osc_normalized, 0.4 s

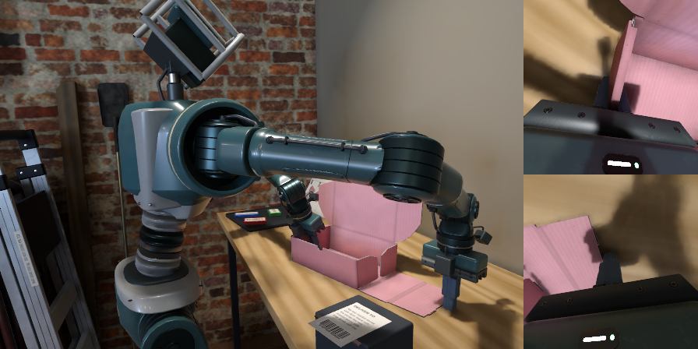R 482 -378 15, -1 4 -100, 16 -99 -4, 0. L 428 32 20, 40 7 -91, 17 -99 0, 9. Base. Camera -169 -824 404, 44 89 -14, 89 -45 -4

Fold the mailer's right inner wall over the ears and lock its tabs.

[-0.007, 0.061, -0.017, 0.000, 0.000, 0.000, 1.00, 0.000, 0.000, 0.000, 0.000, 0.000, 0.000, 0.97, 0.000, 0.000, 0.000]
